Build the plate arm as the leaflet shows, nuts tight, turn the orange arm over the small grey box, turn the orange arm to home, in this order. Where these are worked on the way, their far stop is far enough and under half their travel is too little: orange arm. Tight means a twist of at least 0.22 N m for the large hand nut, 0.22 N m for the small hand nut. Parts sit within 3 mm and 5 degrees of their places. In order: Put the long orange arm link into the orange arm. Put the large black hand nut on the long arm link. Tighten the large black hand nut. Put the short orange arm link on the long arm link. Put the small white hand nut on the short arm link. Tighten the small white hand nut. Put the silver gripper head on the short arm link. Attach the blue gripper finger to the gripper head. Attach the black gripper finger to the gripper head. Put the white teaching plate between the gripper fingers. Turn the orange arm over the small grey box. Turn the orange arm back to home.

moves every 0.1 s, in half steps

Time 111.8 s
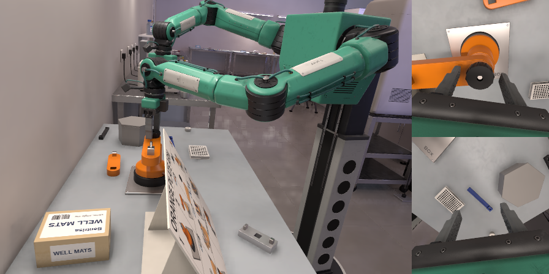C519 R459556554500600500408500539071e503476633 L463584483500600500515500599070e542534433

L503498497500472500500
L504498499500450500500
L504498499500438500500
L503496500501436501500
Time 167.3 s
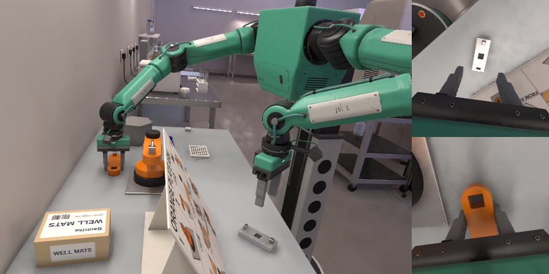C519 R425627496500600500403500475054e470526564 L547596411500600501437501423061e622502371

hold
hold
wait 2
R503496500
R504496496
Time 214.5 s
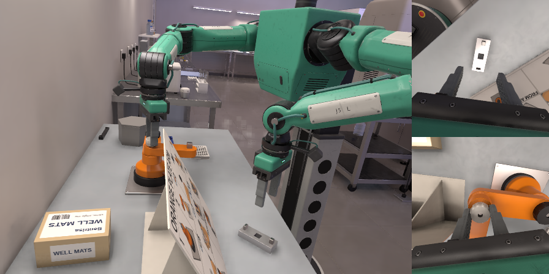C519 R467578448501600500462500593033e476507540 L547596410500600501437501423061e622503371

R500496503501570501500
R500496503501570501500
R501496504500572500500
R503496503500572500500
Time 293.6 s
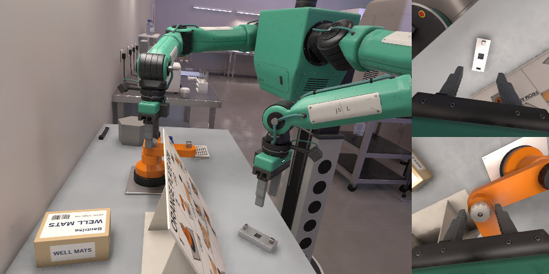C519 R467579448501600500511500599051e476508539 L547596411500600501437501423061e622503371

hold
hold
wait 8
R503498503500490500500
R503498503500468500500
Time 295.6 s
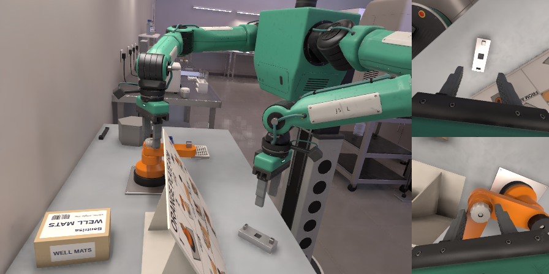C519 R467579448501600501436500577051e476508539 L547596411500600501437501423061e622503371

R501498504500444500500
R500498503500444500500
R501498501500456500500
R503498503500476500500
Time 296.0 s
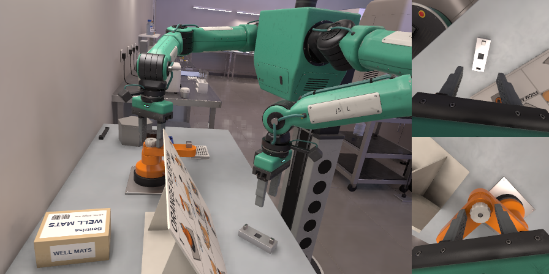C519 R467579448500600501412500547051e477508539 L547596411500600501437501423061e622503371

hold
R501498504
hold
hold
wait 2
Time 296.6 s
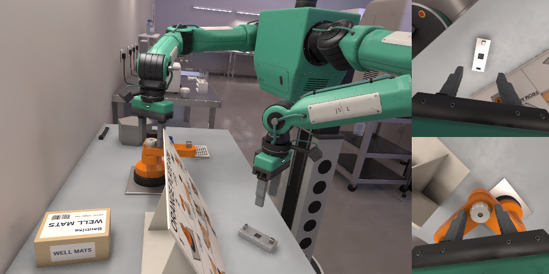C519 R467579448501600501410500544051e477508539 L547596411500600501437501423061e622503371

R500498503500500500460
R500498503500500500460
R503498503500500500460
hold
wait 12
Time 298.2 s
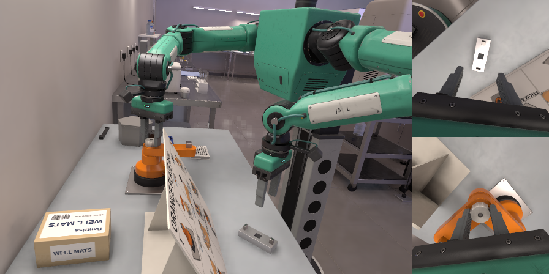C519 R467579448501600501410500544034e477508539 L547596411500600501437501423061e622503371

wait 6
R500496503
hold
hold
hold
R503498503500504500500
R503498503500512500500
R503498503500520500500
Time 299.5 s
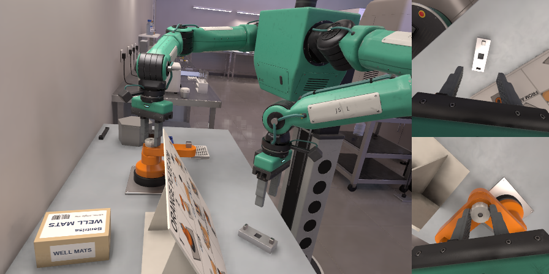C519 R467579448501600501413500549034e477508539 L547596411500600501437501423061e622503371

R503498503499522501500
R501498501499516501500
R503498503500510500500
R503496503500510500500
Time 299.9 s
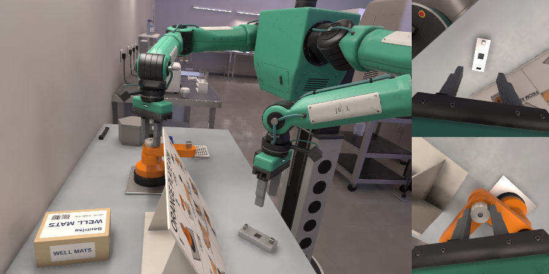C519 R467579448500600501417500556033e477508539 L547596411500600501437501423061e622503371

R503498503500498500500
hold
hold
hold
hold
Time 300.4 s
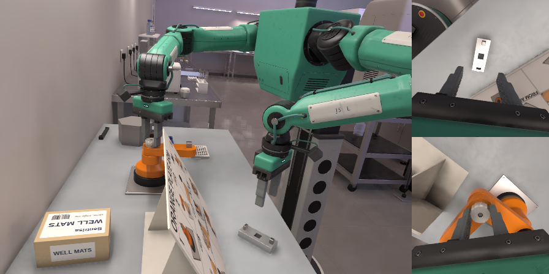C519 R467579448500600501417500556033e477508539 L547596411500600501437501423061e622503371

R500498503500498500518
hold
hold
hold
hold
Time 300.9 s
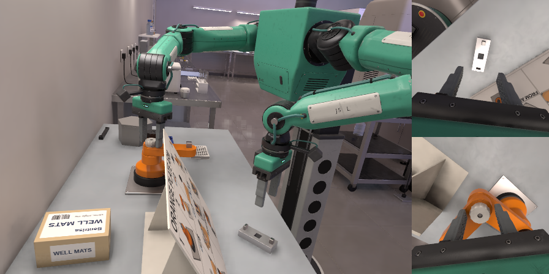C519 R467579448500600501417500555051e477508539 L547596411500600501437501423061e622503371

hold
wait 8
R503488503
R501474504499502501500
R500454503499504501500
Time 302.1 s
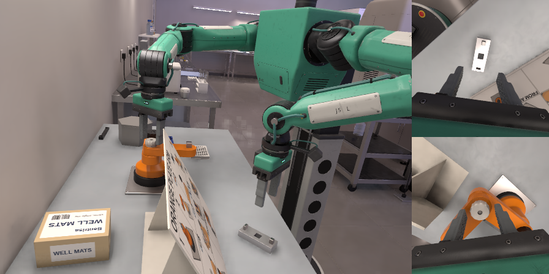C519 R467576448500600501417500556051e476507540 L547596410500600501437501423061e622503371

R500438506499506501500
R501426518499508499500
R502428534499514499500
R504448548499522501500
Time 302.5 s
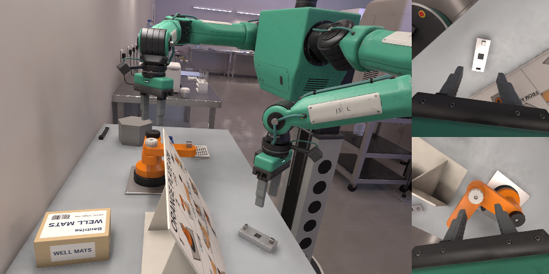C519 R467562452500600499422500563051e473499544 L547596410500600501437501423061e622503371

R506474557500528500500
R505492564500532500500
R505500570500534500500
R504502572501534499500
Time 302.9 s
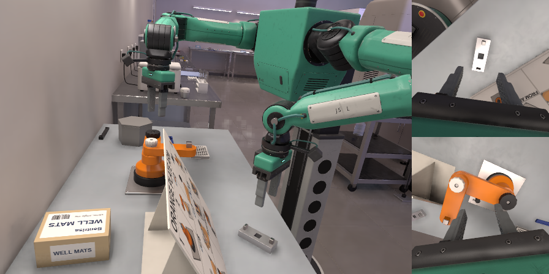C519 R468560465499600499439500579051e468497557 L547596411500600501437501423061e622503371

R506504574501534499500
R507506575501534499500
R509506577500534500500
R507506575500534500500
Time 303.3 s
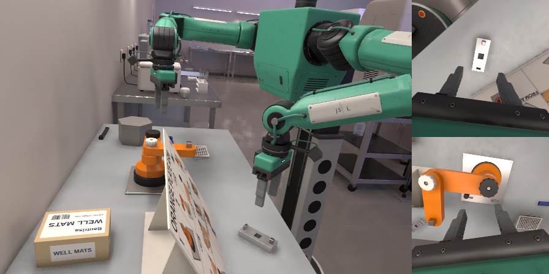C519 R469562480499600499460500592051e464496572 L547596411500600501437501423061e622503371

R506506577500534500500
R506508577500534497500
R504510575500532497500
R504508575501532499500 L500502503
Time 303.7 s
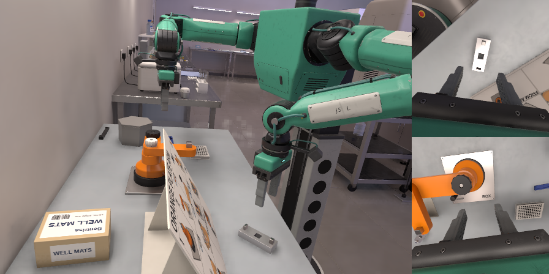C519 R470564496500600499483501599051e463497587 L547596411500600501437501423061e622503371

R504506575500532500500 L500508503500500500503
R504504575500534500500 L501518501
R504506575500534500500 L501526501500500500496
R503506574501534499500 L500534503
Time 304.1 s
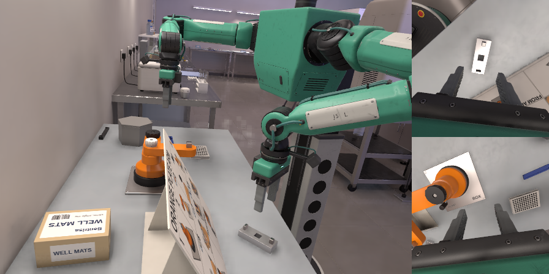C519 R470565511500600499508501600051e464498602 L547600411500600501437501423060e621505371

R503506574501534499503e512496566 L500538503
R503510577500534500500 L501540504
R504514578500534500495 L501540504499500501500
R503520579500534500500 L500538503
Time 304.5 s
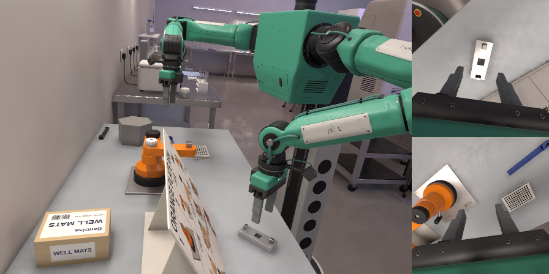C519 R471568527500600499533501595049e467498617 L547609411500600500437500423060e619510371

R500526579501534499500 L501538501500500500503
R499528578501532499500 L500538500500500500500
R499526578500532500500 L500540500499500501497
R498526581500534500500e536506571 L501540501e483522502
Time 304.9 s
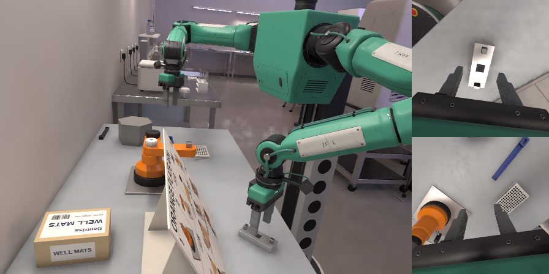C519 R470574543500600499554501584049e473501633 L546618411500600500437500423057e617515371

R498526581500534500500 L503538503
R497528579500534500503 L501536501
R500530579500534500500 L503534503
R500526579500534500494 L501522501500500500500
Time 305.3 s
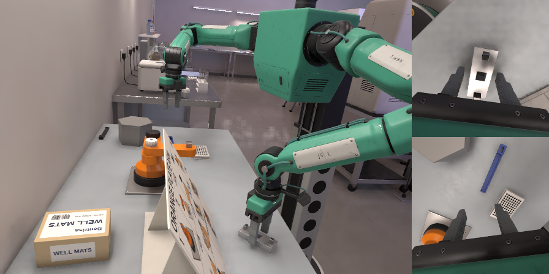C519 R470580559500600499573501568052e482503647 L546625411500600500437500423057e614519372

R499524578500534500500 L503512500
R501524575501532499500e546502553 L503504500
R502526572500532500500 L501500501500500500460
R499532566500534500500 L501498501500500500460
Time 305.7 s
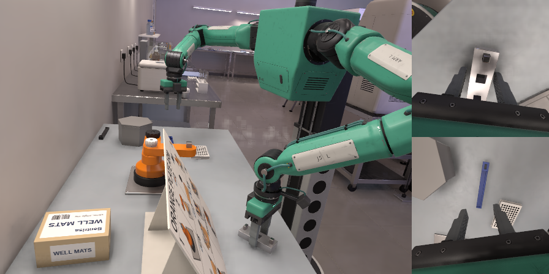C519 R470585575500600499588500548046e493504660 L547627411500600500437500423039e614520372

R498544562500534500500 L501500501500500500460
R495558554501530501500 L500498500500500500490
R494570546501524501500 L500498500500500500490
R496574534500520500500 L500498500500500500490
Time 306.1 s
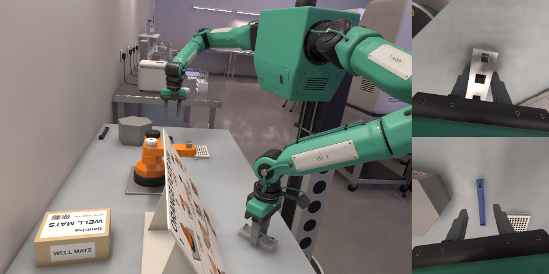C519 R469598585500600500596500530046e500507665 L547627411500600501437500423037e614520372

R499568525500518500500e497516497
R501548516500514500500
R500526508
R501510504500504500500
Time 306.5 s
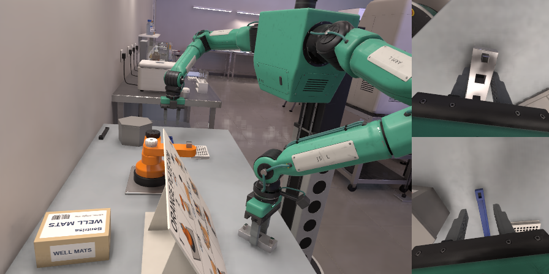C519 R468608588500600500598500522046e500510665 L546627411500600501437500423037e614520372

R503504503
hold
R501498501
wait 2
R501498499
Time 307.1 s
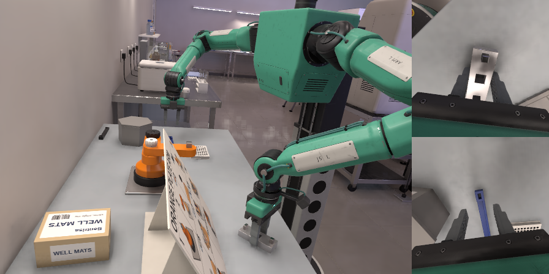C519 R468608588500600500598500521046e500510665 L547627411500600501437501423037e614520372

hold
hold
hold
L501492501
L501482501499502501500
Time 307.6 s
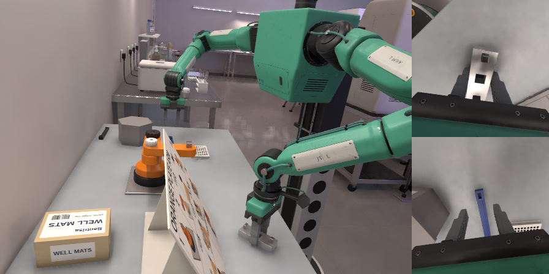C519 R468608588500600500598500521046e499510665 L546626411500600501437500423037e614520372

L501466501499504501500
L501450501500506500500
L500436503500506500500
L500430503500506500500
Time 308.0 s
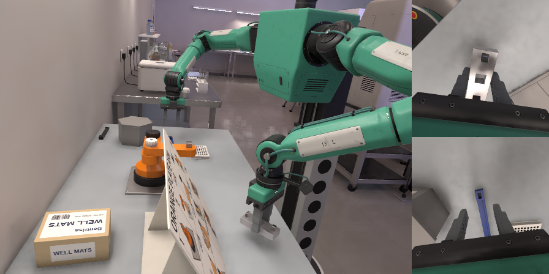C519 R468608588500600500598500521046e499510665 L546615411500600500434500425037e616515371

L497428506500508500500
L495428510500508500500
L490430515500510500500
L486436524500514500500
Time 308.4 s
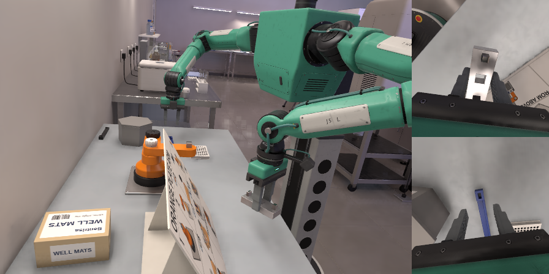C519 R468608588500600500598500521046e499510665 L545601413499600500429500430037e619509371

L480442532500520500500
L476446539500524500500
L470452544500524500500
L469456546500522500500
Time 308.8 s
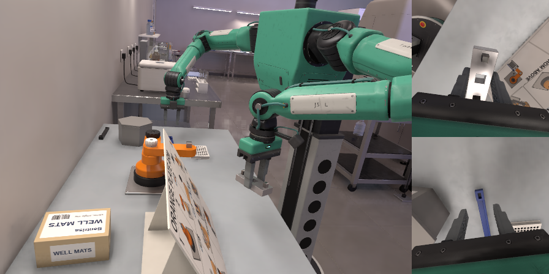C519 R468608588500600500598500521046e499510665 L539590422500600500418500443037e615512371

L467460547500522500500
L467460550500522500500e441534501
L466460551500522500500
L464460550500522500500
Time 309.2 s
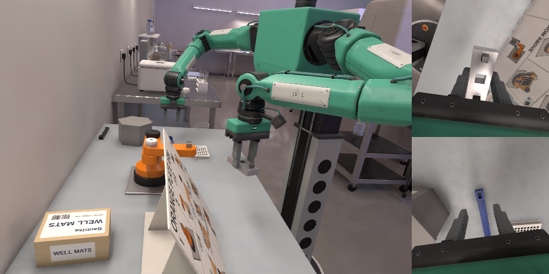C519 R468608588500600500598500521046e499510665 L532582432500600500410500457037e603519371

L464464550500522500500
L459466549500522500500
L456470549500522500500
L450476546500520500500
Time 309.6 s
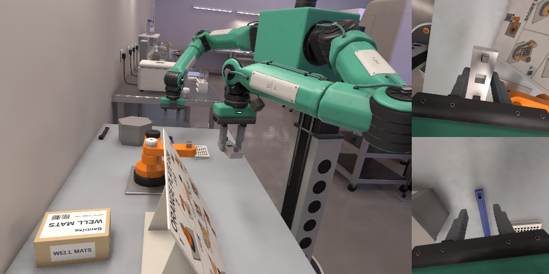C519 R468608588500600500598500521046e499510665 L523575442500600500404500471037e587527373

L449482545500518500500
L449486542500518500500
L453490538500516500500
L459492532501514501500
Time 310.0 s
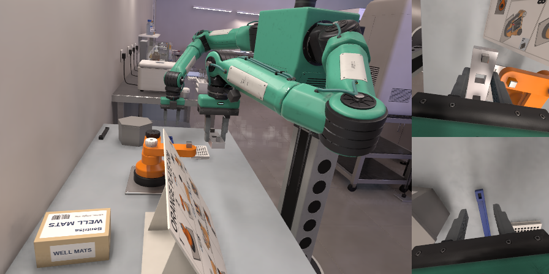C519 R468608588500600499598500521046e499510665 L512573450501600500401501483037e571532378

L472494523500510503500
L484496515500506503500
L493498507
R501498499 L499498501500502500500
